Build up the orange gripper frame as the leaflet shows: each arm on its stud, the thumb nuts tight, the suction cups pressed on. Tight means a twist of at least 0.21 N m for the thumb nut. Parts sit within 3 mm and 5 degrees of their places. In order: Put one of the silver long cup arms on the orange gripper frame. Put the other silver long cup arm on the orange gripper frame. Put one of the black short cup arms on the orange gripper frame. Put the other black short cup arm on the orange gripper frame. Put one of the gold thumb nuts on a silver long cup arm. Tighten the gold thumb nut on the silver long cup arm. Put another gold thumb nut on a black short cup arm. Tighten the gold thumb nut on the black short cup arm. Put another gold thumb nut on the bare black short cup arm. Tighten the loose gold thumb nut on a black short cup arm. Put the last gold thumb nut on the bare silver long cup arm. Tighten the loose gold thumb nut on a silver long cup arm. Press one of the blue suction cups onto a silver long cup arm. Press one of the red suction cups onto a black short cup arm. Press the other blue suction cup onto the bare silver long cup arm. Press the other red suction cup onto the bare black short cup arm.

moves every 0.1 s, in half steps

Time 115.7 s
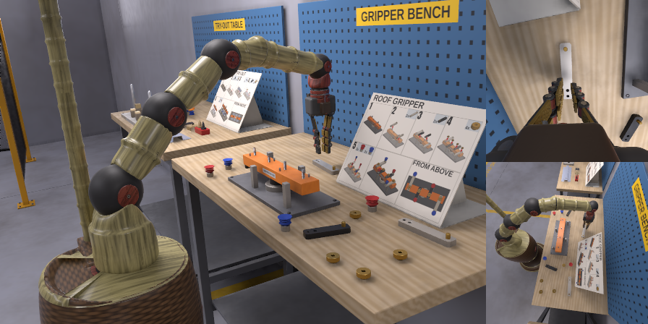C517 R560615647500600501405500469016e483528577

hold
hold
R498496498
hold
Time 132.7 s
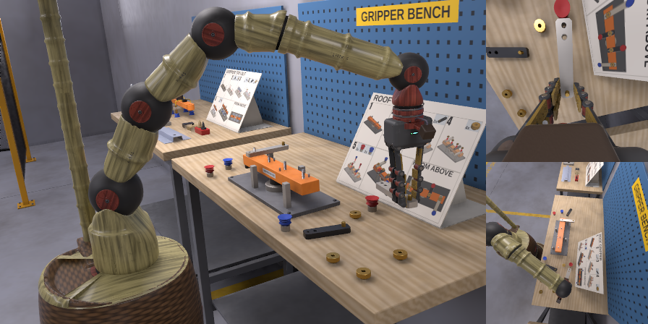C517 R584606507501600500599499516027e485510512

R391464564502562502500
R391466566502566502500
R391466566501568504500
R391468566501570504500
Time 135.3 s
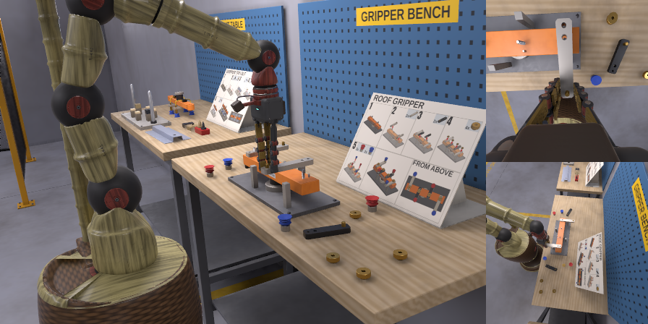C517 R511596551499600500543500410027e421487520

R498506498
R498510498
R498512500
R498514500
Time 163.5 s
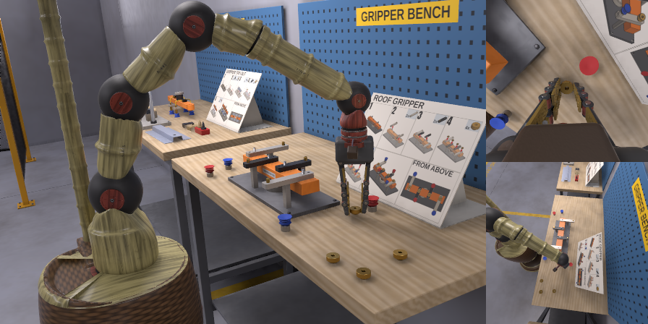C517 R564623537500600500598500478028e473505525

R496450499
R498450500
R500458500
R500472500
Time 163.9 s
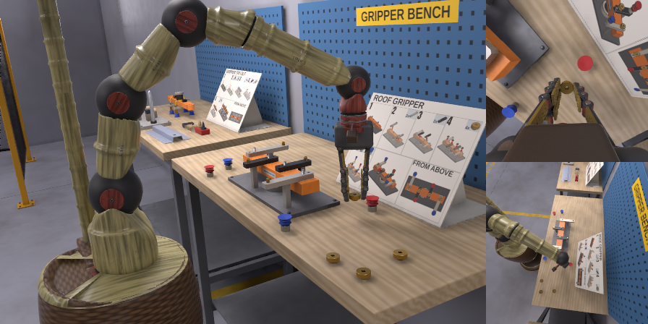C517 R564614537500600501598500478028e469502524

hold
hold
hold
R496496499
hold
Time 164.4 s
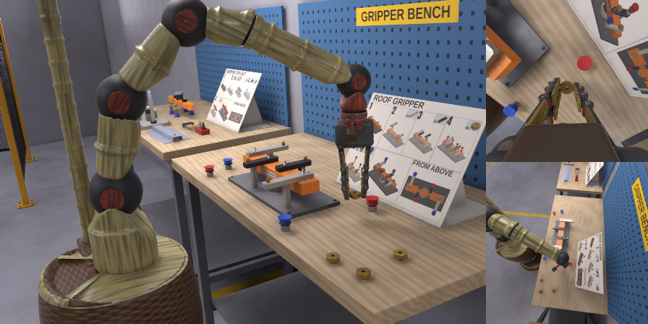C517 R564613537499600500598501478028e469502524

hold
R496496499
hold
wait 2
R491484507500486500500
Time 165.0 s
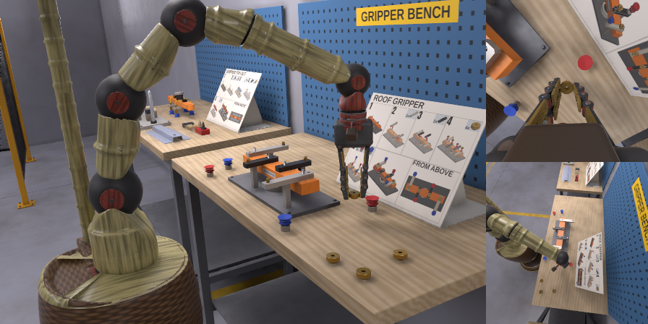C517 R563613537499600500598501478028e469502524

R481470515500468500500
R467456525500444500500
R458450533500420500500
R453452538500404500500
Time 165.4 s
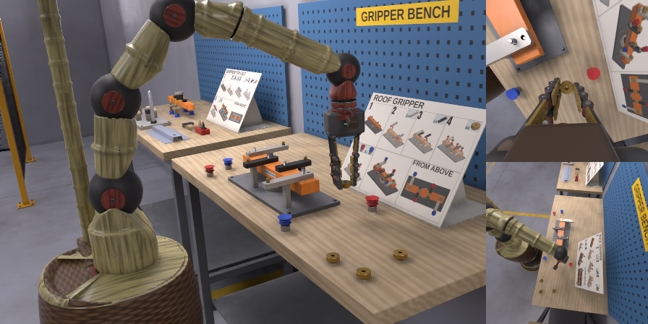C517 R557606542500600500598500519028e461498525

R450458542500398500500
R450464542500396502500
R450468542502394502500
R448474544502396502500
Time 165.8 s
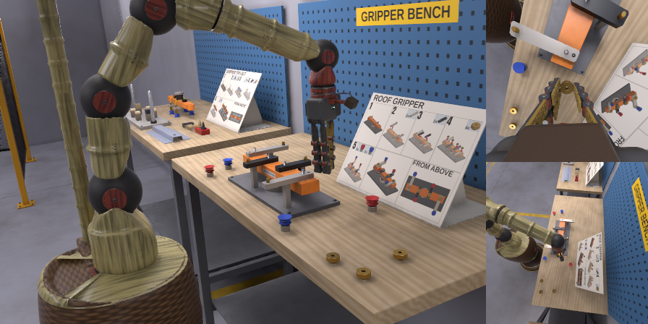C517 R547598551500600500555500583028e451494527

R446478541502404500500
R451486538502420500500
R458494533502436502500
R469500525500454502500
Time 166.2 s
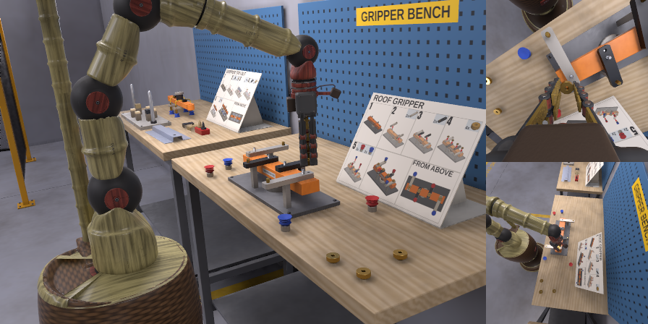C517 R537595559500600500502500600028e443492527

R481502515500472500500
R489500506502488500500
hold
hold
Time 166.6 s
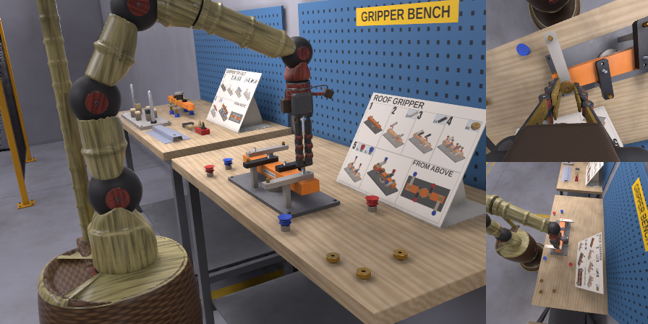C517 R533596562500600500483499599028e442492527

R500498498500500500500
hold
R498496498
R499496496
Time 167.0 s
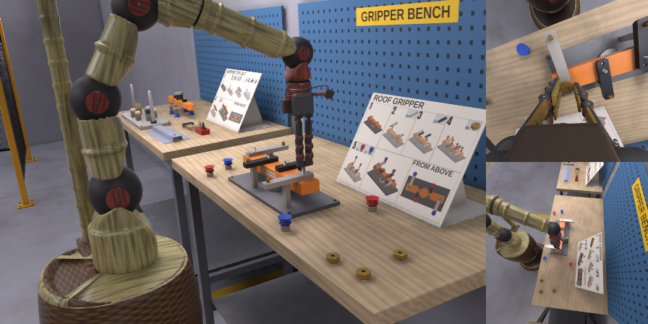C517 R534596562499600500483499599028e442492527

R501496496
hold
hold
hold
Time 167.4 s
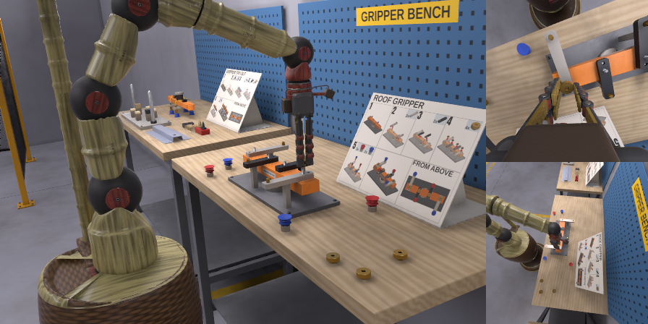C517 R534596562499600500483499599028e442492527

R498500498
R498504498
R498510498
R498514498
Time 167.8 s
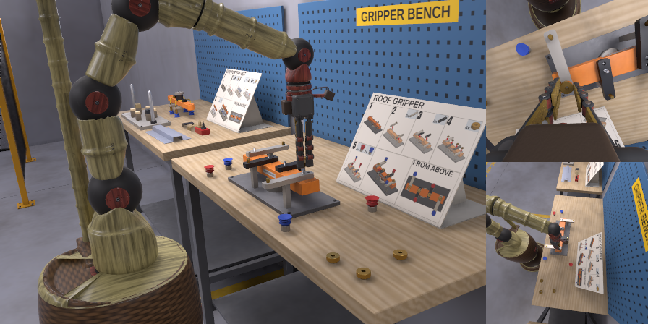C517 R534598562499600500483499599028e443492528

R498516498
R498514498
R498508498
R498504498
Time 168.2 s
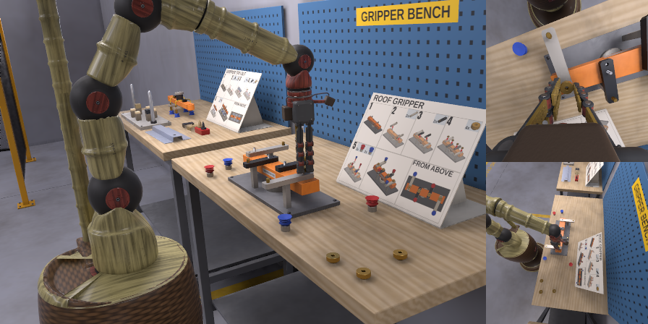C517 R534601562499600501483499599028e444493528

R498500498
hold
hold
R498500498500546500500
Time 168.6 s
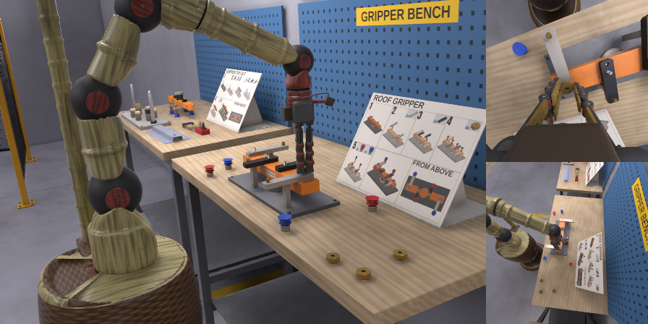C517 R534601562499600501488499599028e444493528

R498500498500594500500
R498500498500610500500
R498500498500610500500
R498500498500612500500
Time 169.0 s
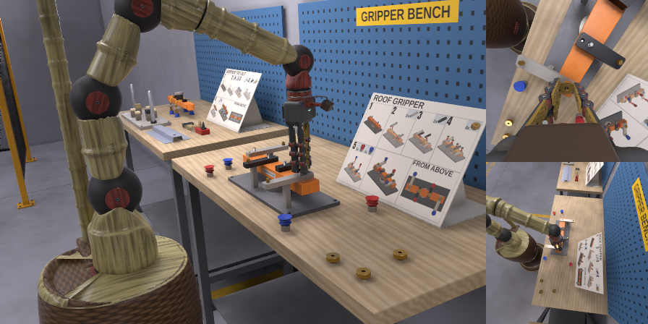C517 R534602562500600501555500583028e444493528

R498500498500612500500
R498500498500610500500
R498500498500610500500
R498500498500612500500
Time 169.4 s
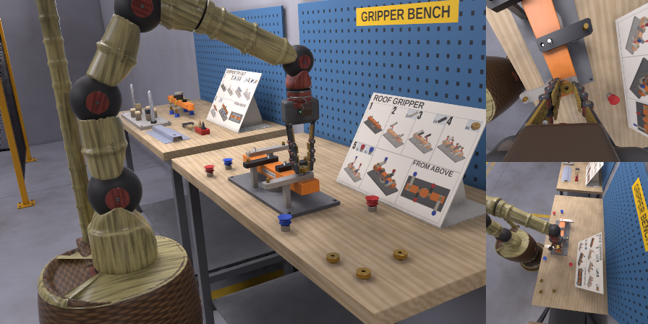C517 R534602562500600500600500505028e444493528

R498500498500612500500
R496500497500612500500
R496500497500612500500
R496500497500612500500
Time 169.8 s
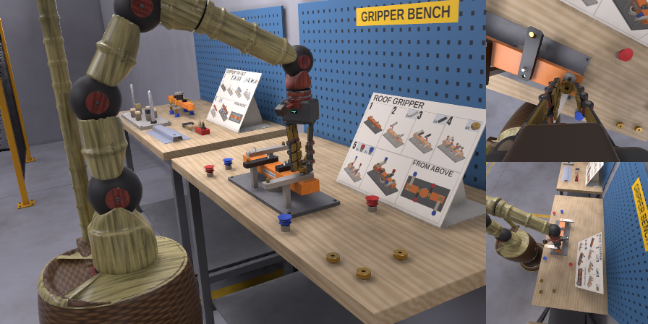C517 R534602562500600500570500429028e444493528

R496500497500612500500
R498500498500610500500
R498500498500610500500
R498500498500612500500
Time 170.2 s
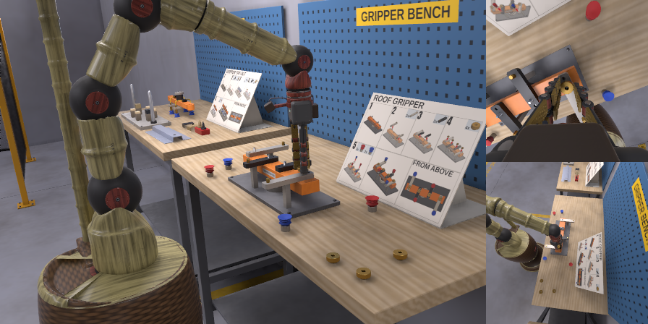C517 R534602562500600500494500400028e444493528

R498500498500612500500
R498500498500612500500
R498498498500612500500
R498498498500610500500
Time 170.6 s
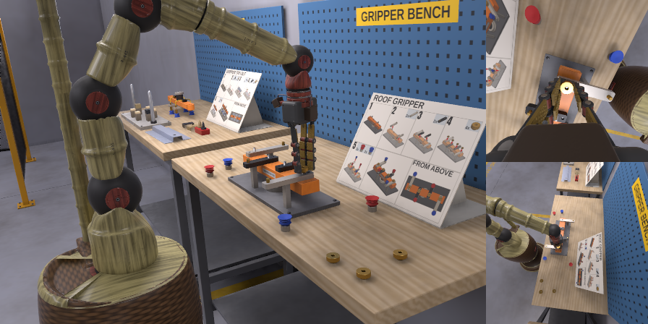C517 R534602562499600500422500438028e444493528

R498498498500610500500
R498498498500610500500
R498498498500610500500
R498498498500610500500
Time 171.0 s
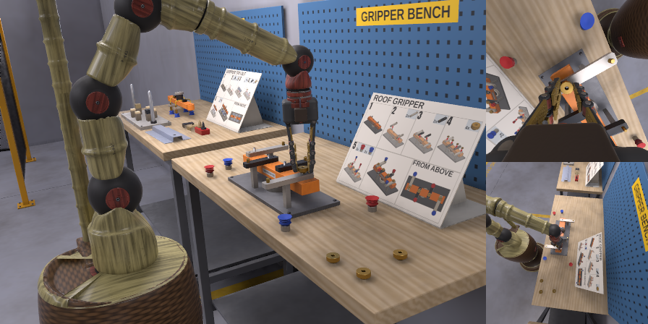C517 R534602562499600500401499516028e444493528

R498498498500610500500
R498498498500610500500
R498498498500604500510
R498498498500570500508
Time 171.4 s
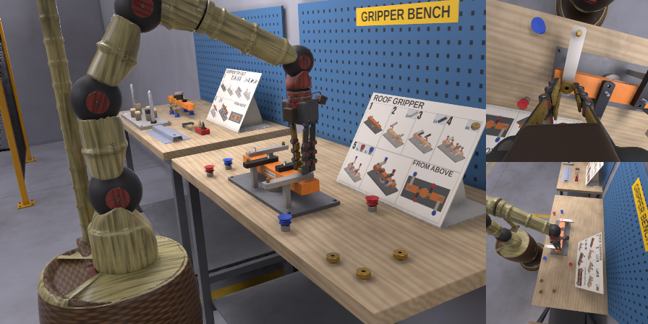C517 R534602562499600500436499577028e444493528

R498498498500532500500
R498498498500510500500
hold
hold
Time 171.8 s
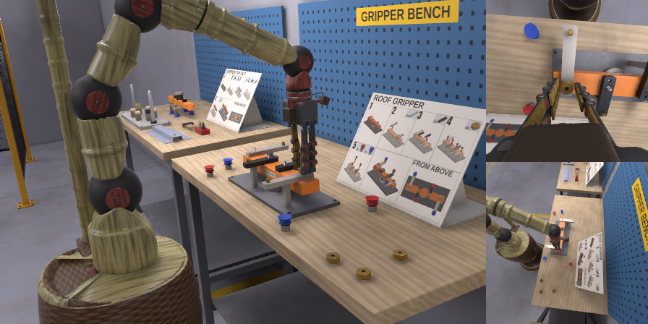C517 R534602562499600500448499585036e444493528

hold
hold
hold
R498498498500452500500
R498498498500404500500
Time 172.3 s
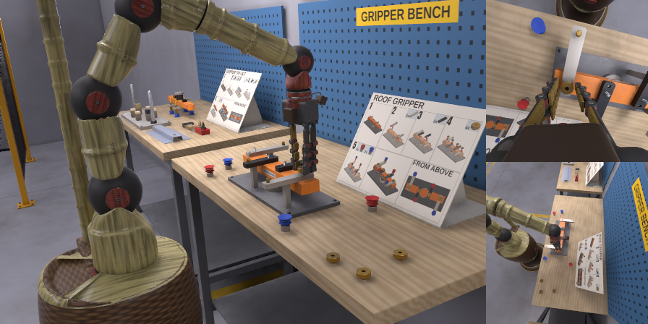C517 R534602562499600500428499570036e444493528

R498496498500386500500
R498496498500384500500
R498496498500384500500
R498498498502386500500
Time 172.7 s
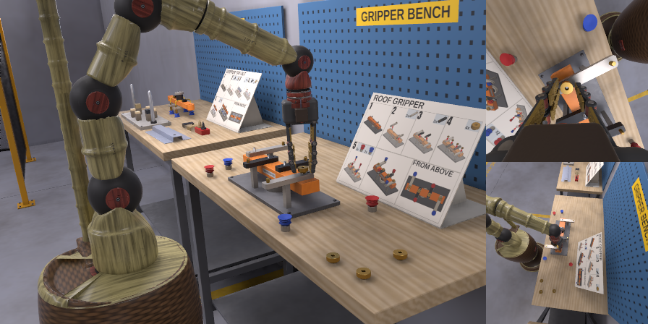C517 R534602562500600500401500490036e444493528

R498496498502386500500
R498496498500386500500
R498496498500386500500
R498498498500384500500
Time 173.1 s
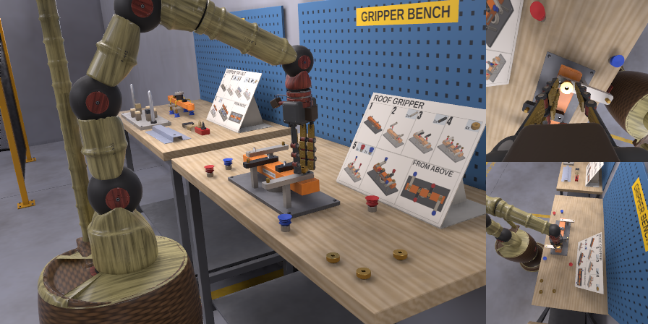C517 R534602562499600500444500417036e444493528

R500498498500384500500
R498496498500386500500
R498496498500386500500
R498496498500386500500
